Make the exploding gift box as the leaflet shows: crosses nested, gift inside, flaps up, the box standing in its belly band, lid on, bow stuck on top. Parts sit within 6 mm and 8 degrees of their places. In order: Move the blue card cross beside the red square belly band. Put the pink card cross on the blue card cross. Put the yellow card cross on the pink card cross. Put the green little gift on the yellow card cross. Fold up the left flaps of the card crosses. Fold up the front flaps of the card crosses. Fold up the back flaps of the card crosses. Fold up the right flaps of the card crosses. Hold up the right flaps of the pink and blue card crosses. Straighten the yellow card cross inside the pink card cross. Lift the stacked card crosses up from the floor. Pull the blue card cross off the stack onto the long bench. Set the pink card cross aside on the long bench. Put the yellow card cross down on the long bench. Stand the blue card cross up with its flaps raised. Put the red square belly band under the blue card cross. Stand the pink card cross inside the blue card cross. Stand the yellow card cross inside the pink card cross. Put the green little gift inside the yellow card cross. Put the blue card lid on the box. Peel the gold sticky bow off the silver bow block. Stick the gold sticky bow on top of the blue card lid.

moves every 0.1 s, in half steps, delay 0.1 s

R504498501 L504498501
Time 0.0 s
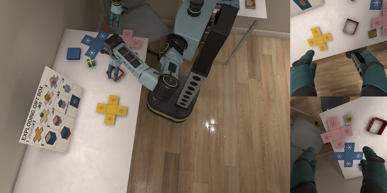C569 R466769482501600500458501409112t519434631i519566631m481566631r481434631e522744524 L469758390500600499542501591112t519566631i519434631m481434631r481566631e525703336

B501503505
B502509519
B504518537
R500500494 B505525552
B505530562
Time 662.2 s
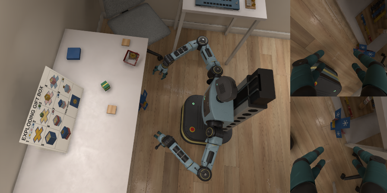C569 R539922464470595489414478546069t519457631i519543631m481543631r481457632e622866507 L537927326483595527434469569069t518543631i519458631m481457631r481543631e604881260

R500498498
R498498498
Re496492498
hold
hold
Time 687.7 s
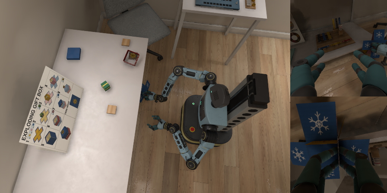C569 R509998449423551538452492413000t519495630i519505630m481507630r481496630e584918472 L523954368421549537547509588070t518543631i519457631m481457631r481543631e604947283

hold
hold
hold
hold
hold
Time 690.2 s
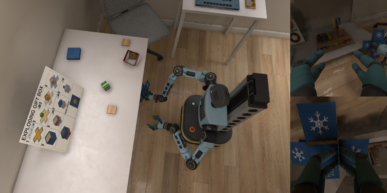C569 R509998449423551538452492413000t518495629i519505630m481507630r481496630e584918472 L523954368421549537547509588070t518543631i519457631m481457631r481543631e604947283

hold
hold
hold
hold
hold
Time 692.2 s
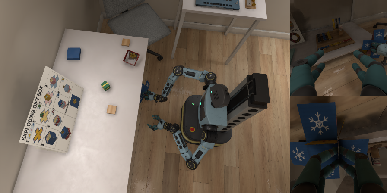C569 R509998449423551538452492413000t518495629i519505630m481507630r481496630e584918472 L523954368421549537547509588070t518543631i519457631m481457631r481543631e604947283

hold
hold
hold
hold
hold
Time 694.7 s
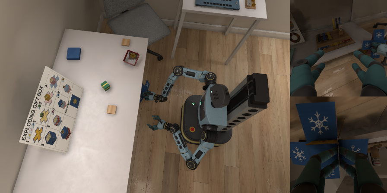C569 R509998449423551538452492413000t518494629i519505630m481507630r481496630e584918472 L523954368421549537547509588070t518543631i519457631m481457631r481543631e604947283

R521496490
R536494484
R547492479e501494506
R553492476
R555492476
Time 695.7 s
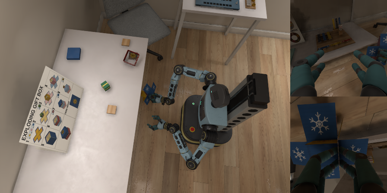C569 R526996441423551538452492413000t518494629i519505630m481507630r481496630e586918475 L523954368421549537547509588070t518543631i519457631m481457631r481543631e604947283

R525496489e497500496
hold
hold
R502498498
hold
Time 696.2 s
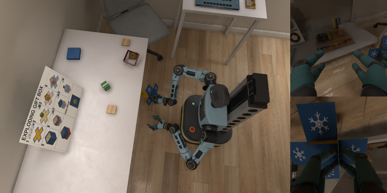C569 R530996439423551538452492413000t518494629i519505630m481507630r481496630e585918475 L523954368421549537547509588070t518543631i519457631m481457631r481543631e603947283

hold
hold
hold
hold
R505494495500498500500 L501498494500506500500t500489500i500510500m500511500r500489500
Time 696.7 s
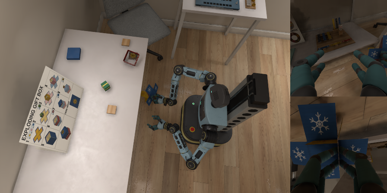C569 R530995439423551538452492413000t518494629i519505630m481507630r481496630e585918475 L523954368421549537547509588070t518543631i519457631m481457631r481543631e603947283

R512490485500496500500i500469476 L502498486500514500500t500488500i500511500m500512500r500488500
R519484476500492500500 L503500476500526500500t500493500i500506500m500507500r500493500
R526480469500488500500e505502505 L504500468500534500500t500493499i500512498m500512498r500488498
R529478463500486500500e511508509 L505498462500540500500t500497500i500504500m500503500r500497500
R531478463500486500500 L507496461500542500500t500490498i500515497m500514497r500486497
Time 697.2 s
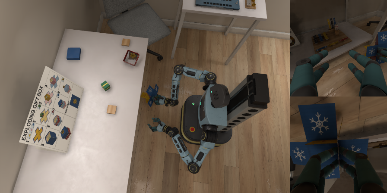C569 R533993435421551534456493411000t518494629i519505630m481507630r481496630e585918475 L524954365427549548559509580045t518531631i519470631m481470631r481530630e604941276

R533478464500486500500 L507498461502542500500t500501500i500499500m500499500r500502500
R533476464500486502500 L507498461502542498500m500497501r500503501
R533476462500486502500 L507500459502542498500t500504501
R531478461500486502500 L505498458502540500500
R527476461500486500500 L506500463506534499500m500499500
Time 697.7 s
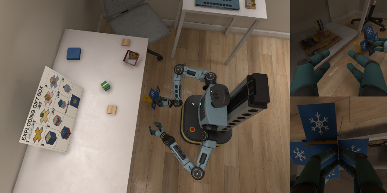C569 R540988427418551526465492407000t518494629i519505630m481507630r481496630e587919476 L526954357446549568581508559044t518530631i519471631m481470631r481530631e605919263

R523476460500484500500 L511502475511530493500
R517474460500482500500 L517506492520524488500
R513474459500480500500 L523508509526518481500
R509472457500478500500 L528510517531514478500
R507470457500478500500 L530514520533512476500
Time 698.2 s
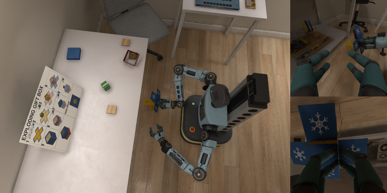C569 R544983419416551516477493403000t518494629i519505630m481507630r481496630e585917475 L530956354462544581590497543044t518530631i519470631m481470631r481530631e606913261

R505470456500478502500e487478492 L530516520533512476500
R507472457500478502500 L530518520533512476500e507546513
R507472457500476500500 L532516522531512476500
R507474459500478500500 L532516522531512476500
R503472458500478500500 L532516522531512476500
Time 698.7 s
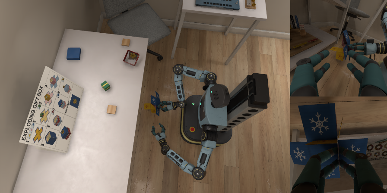C569 R545978409414551503492493401000t518494629i519505630m481507630r481496630e583913474 L536959359476529593590472532044t518530631i519470631m481470631r481530631e607922263

R503474458500478500500 L532516520531510478500e519562528
R503474460500478500500 L528514517529510479500
R504478464500482500500 L525514513526508481500e524562531
R503482474498486500500 L519512510520508484500
R502486482498490502500 L515510508513504490500e515540522
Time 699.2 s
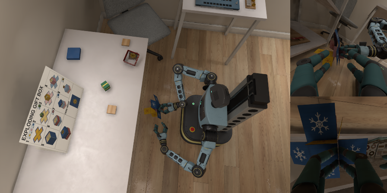C569 R545973401415552490507493400000t518494629i519505630m481507630r481496630e582909472 L542962362486512598586453518044t518530631i519470631m481470631r481530631e610933268

L507504505507502495500
R503496494500496500500
hold
hold
hold
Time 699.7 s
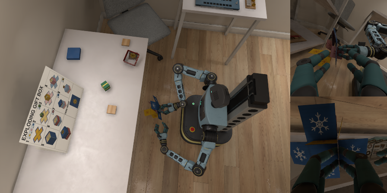C569 R546971399415551487511492401000t518494629i519505630m481507630r481496630e581908473 L543962363488508599585449514044t518530631i519470631m481470631r481530631e612938271

hold
hold
hold
hold
R500496502 L502496500
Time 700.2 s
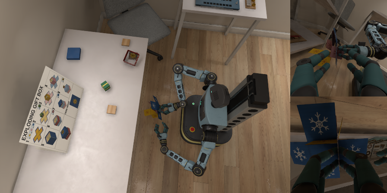C569 R546971399415551487511492401000t518494629i519505630m481507630r481496630e581908472 L543963363488508599585449514044t518530631i519470631m481470631r481530631e612938271

R500486502e498484498 L502486500e500488502
R500472500e498470498 L502472500e500474502
R500456500e498456498 L500454500e500458502
R500442500e500446500 L500442500e500448500
R502434500e500440502 L500434500e498442498
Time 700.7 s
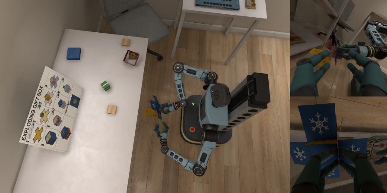C569 R545967399415551487511492401000t518494629i519505630m481507630r481496630e581904472 L543958363488508599585449514044t518530631i519470631m481470631r481530631e612934271

R502436500e500442502 L502436500e498444498
R500444500e500448500 L502444500e498448500
R500448500e500450500 L502448500e500450502
R500448500e500448500 L500448500e500448502
R502446500e500446500 L500446500e498448502
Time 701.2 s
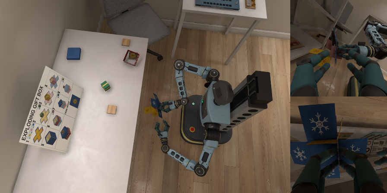C569 R546954399415552487511492401000t518494629i519505630m481507630r481496630e581893473 L543946363488508599585449514044t518530631i519470631m481470631r481530631e612923270

R502448500e500448500 L500446500e498448502
R500446500e500448500 L502446500e498448502
R500446500e500448500 L502446500e498448502
R500446502e500448500 L502448500e498448502
R500448502e500448500 L500448500e498450502
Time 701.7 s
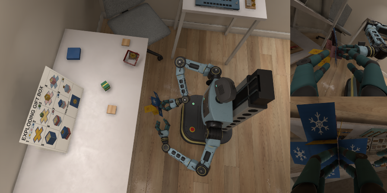C569 R546944399415552487511492401000t518494630i519505630m481507630r481496630e581882473 L543935363488508599585449514044t518530631i519470631m481470631r481530631e612912270

R502456502e500452498 L500454500e498454504
R502468500e498462496 L500466500e499462506
hold
hold
L502498502
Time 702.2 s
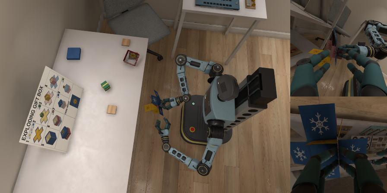C569 R546937399415551487511493401000t518494630i519505630m481507630r481496630e581873472 L543928363488508599585449514044t518530631i519470631m481470631r481530631e612903271

hold
hold
hold
hold
hold
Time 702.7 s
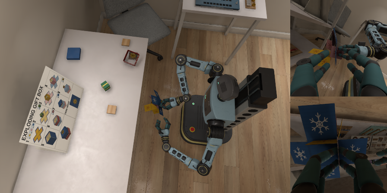C569 R546937399415552487511492401000t518494630i519505630m481507630r481496630e581873472 L543928363488508599585449514044t518530631i519470631m481470631r481530631e613903271

hold
hold
hold
hold
hold
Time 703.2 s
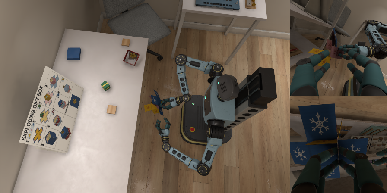C569 R546937399415552487511492401000t518494630i519505630m481507630r481496630e581873472 L543928363488508599585449514044t518530631i519470631m481470631r481530631e613903271

hold
hold
Rt501517491i499470477m499472480r499527481
hold
hold
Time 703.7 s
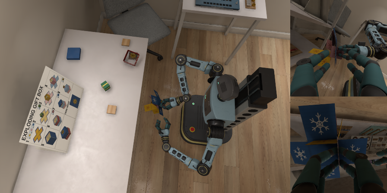C569 R546937399415552487511492401000t519494630i519505630m481507629r481496630e581873472 L543928363488508599585449514044t518530631i519470631m481470631r481530631e613903271

hold
hold
hold
hold
hold
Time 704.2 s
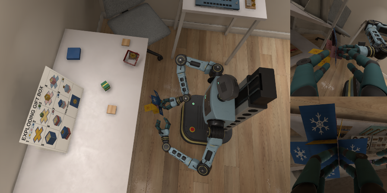C569 R546937399415552487511492401000t519494630i519505630m481507629r481496630e581873472 L543928363488508599585449514044t518530631i519470631m481470631r481530631e613903271

R510498499 L503498476e512502499
R520498498 L506498452
R529498495 L508498432e535500492
R529500495 L508498430
R521500496 L506498448
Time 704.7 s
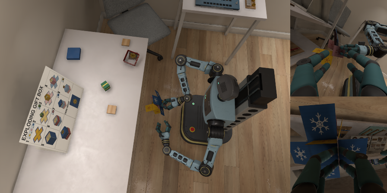C569 R549936398415552487511492401000t519494630i519505630m481507629r481496630e581873472 L544927355488508599585449515044t518530631i519470631m481470631r481530631e616902270

hold
hold
hold
hold
hold
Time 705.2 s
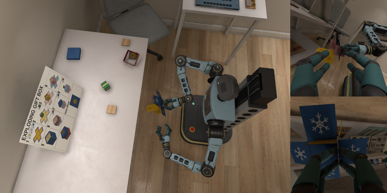C569 R551937398415552487511492401000t519494630i519505630m481507629r481496630e581875471 L544927350488508599585449514044t518530631i519470631m481470631r481530631e619902269

hold
L502500502
hold
hold
hold
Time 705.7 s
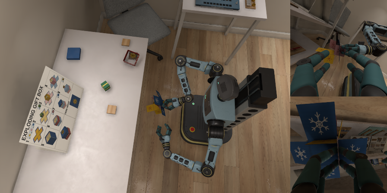C569 R551936398415552487511492401000t519494630i519505630m481507629r481496630e581875471 L544927351488508599585449514044t518530631i519470631m481470631r481530631e619902269

L502498500
hold
R502498500
R502494500 L502494500
R502488500e500490500 L502488500e500494504
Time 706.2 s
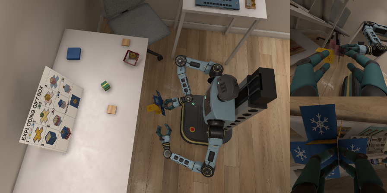C569 R551936398415552487511492401000t519494630i519505630m481507629r481496630e581875471 L545927351488508599585449514044t518530631i519470631m481470631r481530631e619902269

R502480502e500480500 L500480502e500486504
R500472502e500472498 L500472502e500476504
R500466502e500464498 L500464502e498466504
R500456500e500456498 L502456500e498456502
R502448500e500450498 L502448500e498450502
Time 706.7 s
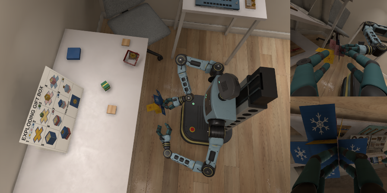C569 R550931398415551487511492401000t519494630i519504630m481507629r481496630e581871471 L544922351488508599585449514044t518530631i519470631m481470631r481530631e619898269

R502440500e500444500 L502440500e498444500
R502434500e500440502 L502432500e498440498
R500432500e500438502 L502430500e498440498
R500438500e500442502 L502438500e498442500
R502440500e500444500 L502442500e498444500
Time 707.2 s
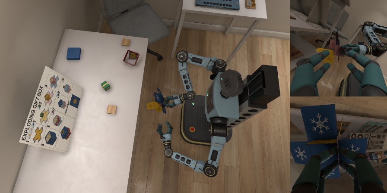C569 R551919398415551487511493401000t519494630i519504630m481507629r481496630e581859471 L545910351488508599585449514044t518530631i519470631m481470631r481530631e619887269

R502442502e500446500 L502444500e498446502
R502442502e500446500 L500442500e498446502
R502444502e500444500 L500442500e498446502
R502446500e500446498 L502444502e498446502
R500444500e500446498 L502444502e498446502
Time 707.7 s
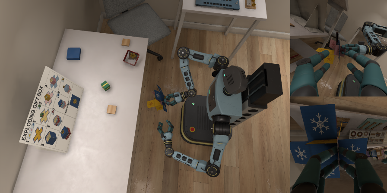C569 R551907398415552487511493401000t519494630i519504630m481506629r481496630e581847472 L544898350488508599585449514044t518530631i519470631m481470631r481530631e619875268

R500446500e500446498 L502446502e498446502
R500444500e500444500 L502444500e498446502
R502444500e500446500 L502444500e498446502
R502442500e500444500 L502442500e498444500
R502442502e500444500 L502442500e498446500
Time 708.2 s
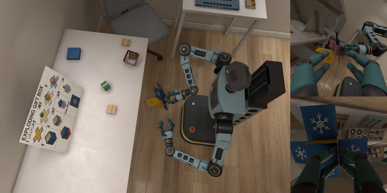C569 R551896398415552487511492401000t519494630i519504630m481506629r481496630e581836472 L545887351488508599585449514044t518530631i519470631m481470631r481530631e619864269

R502444502e500446500 L502444500e498446500
R502446502e500448500 L502446500e498448502
R502446500e500448500 L502446502e498448502
R500446500e500448498 L502446502e498448502
R500446500e500448498 L500446500e498448502
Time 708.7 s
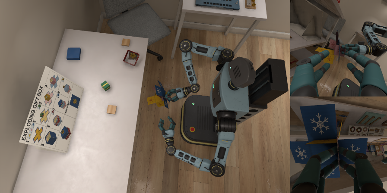C569 R551885398415552487511493401000t519494630i519504630m481506629r481496630e581825472 L545876351488508599585449514044t518530631i519470631m481470631r481530631e619853268

R502448502e500446498 L500446500e498448502
R502444502e500446500 L502444500e498446502
R502444502t500518490i500470478m500472481r500528480e500446500 L502444502e498446502
R502442500e500444500 L502442502e498446500
R502446500e500446500 L502444500e498448502
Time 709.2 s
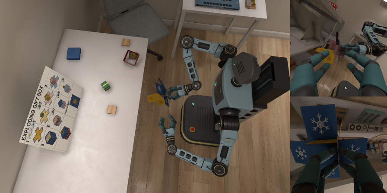C569 R551874398415551487511493401000t519494630i519504630m481506629r481496630e581814472 L545865351488508599585449514044t518530631i519470631m481470631r481530631e619842268

R502444500e500446500 L502444500e498446500
R502446500e500448500 L502446500e498448502
R502446502e500446500 L502446502e498448502
R502446502e500446500 L502446502e498448502
R500446502e500446500 L502446500e498448502
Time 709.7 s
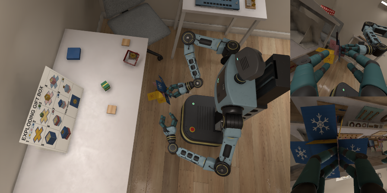C569 R551863398415552487511492401000t519494630i519504630m481506629r481496630e581803472 L544854351488508599585449514044t518530631i519470631m481470631r481530631e619831268

R500448500e500448498 L502446500e498448502
R502446500e500448498 L502446500e498448502
R502446500e500448498 L502444502e498448502
R502444502e500446500 L502444502e498446502
R502442502e500444500 L502442500e498444502
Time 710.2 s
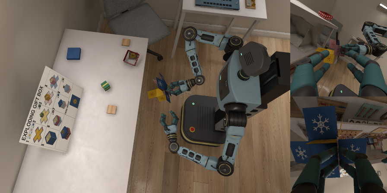C569 R551852398415552487511493401000t519494630i519504630m481506629r481496630e581792472 L544843351488508599585449514044t518530631i519470631m481470631r481530631e619820269

R502442502e500442500 L502442500e498444502
R502444500e500444498 L502444500e498444502
R502450500e498448498 L502448502e498448504
R502456500e498452496 L502456502e497452506
R502466502e500462498 L502464502e498462504
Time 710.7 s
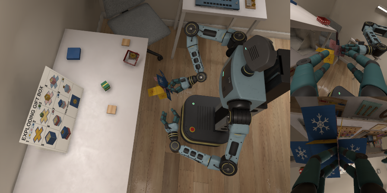C569 R551841398415552487511492401000t519494630i519504630m481506629r481496630e581780472 L544832351488508599585449514044t518530631i519470631m481470631r481530631e619808269

R502474502e500472498 L502474500e498472502
R502482502 L502482500
hold
hold
hold
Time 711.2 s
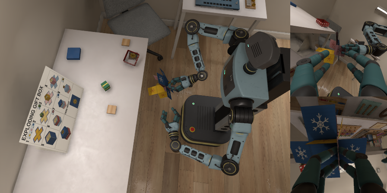C569 R551837398415552487511492401000t519494630i519504630m481506629r481496630e581775471 L544828350488508599585449514044t518530631i519470631m481470631r481530631e619802269

hold
hold
hold
L502496502
R502492500e500492498 L502490502e498492502
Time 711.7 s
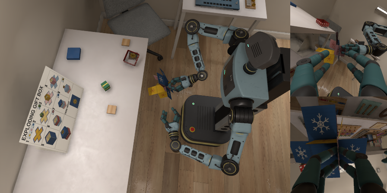C569 R551836398415552487511492401000t519494630i519504630m481506629r481496630e581775471 L544828350488508599585449514044t518530631i519470631m481470631r481530631e619802269

R502482500e500482498 L502480502e498482502
R502470500e500470498 L502468500e498470502
R502458502e500458500 L504458500e498460502
R502446502e500450502 L502446500e498452500
R502434502e500442504 L502436502e498446498
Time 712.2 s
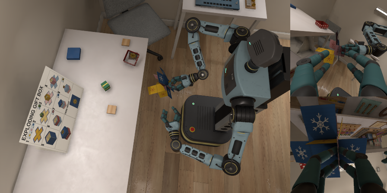C569 R551831398415551487511492401000t519494630i519504630m481506629r481496630e581771471 L544822350488508599585449514044t518530631i519470631m481470631r481530631e619798269

R502436500e500444502 L502438502e498446498
R502442500e500446502 L504442502e498446500
R502446500e500448500 L504446500e498448502
R502446502e500448500 L502444500e498448502
R502448502e500448500 L502446500e498450502
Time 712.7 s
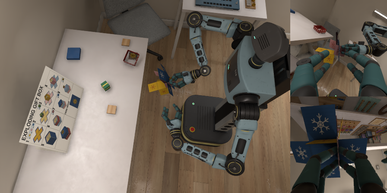C569 R550819398415552487511493401000t519494630i519504630m481506629r481496630e581759472 L545810351488508599585449514044t518530631i519470631m481470631r481530631e619787268

R502448502e500448500 L502448502e498450502
R502446502e500448500 L502446502e498448502
R502446500e500448498 L502446502e498448502
R502444500e500446500 L502444500e498446502
R502444500e500444500 L504442500e498446502
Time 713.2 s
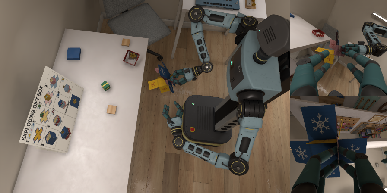C569 R550808398415552487511493401000t519494630i519504630m481506629r481496630e581748472 L544799351488508599585449514044t518530631i519470631m481470631r481530631e619776268

R502444502e500444500 L504444500e498446502
R502444502e500444500 L504444502e498446502
R502444502e500444500 L502444502e496446502
R502442502t499518490i500471479e500444500 L502442502e496446502
R502444502e500446500 L502444500e496446502
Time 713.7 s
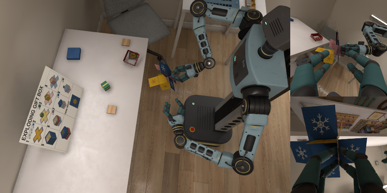C569 R550797398415552487511492401000t519494630i519504630m481506629r481496630e581737472 L544788351488508599585449514044t518530631i519470631m481470631r481530631e619765268

R504446502e500446500 L502446500e498448502
R504446500e500448500 L502446500e498448502
R504446500e500448498 L504446502e498448502
R502444500e500446500 L504444502e498446502
R502444502e500444500 L504444502e498446502
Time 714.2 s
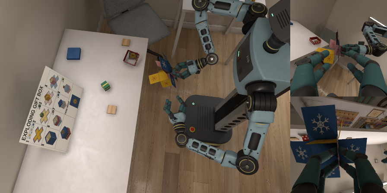C569 R551786398415552487511493401000t518494630i519504630m481506629r481496630e581726472 L544777350488508599585449514044t518530631i519470631m481470631r481530631e619754268

R502448502e500446498 L502446502e498448504
R502456502e498450496 L502456502e495452505
R502468502e498462496 L502466502e495462505
R502480502
hold
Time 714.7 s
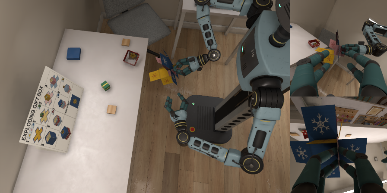C569 R550777398415551487511492401000t518494630i519504630m481506629r481496630e581715471 L544768351488508599585449514044t518530631i519470631m481470631r481530631e619743269

L502494500500500500500
hold
hold
hold
L504498502
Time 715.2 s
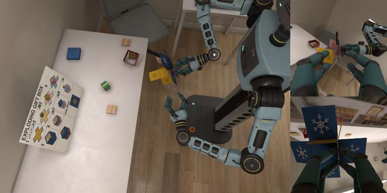C569 R550776398415552487511492401000t518494630i519504630m481506629r481496630e581714471 L544767350488508599585449514044t518530631i519470631m481470631r481530631e619742269

hold
hold
hold
hold
B501500500
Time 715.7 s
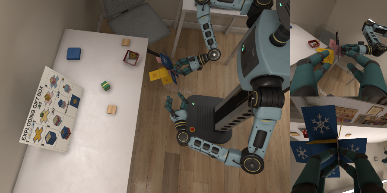C569 R550776398415552487511492401000t518494630i519504630m481506629r481496630e581714471 L544767350488508599585449514044t518530631i519470631m481470631r481530631e619742269

hold
B502499500
B502499500
B503499500
B503500500
